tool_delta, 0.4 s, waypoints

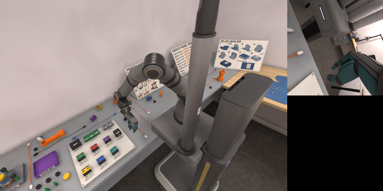R -144 645 490, -22 94 -26, 76 0 -65, 9, tips 13 24 104, 13 55 106, 5 36 63. Base. Camera 785, -7 62 78, 99 11 0

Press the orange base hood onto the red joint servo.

R501502498500500500501t500501500i500500500m500500500 B498415501
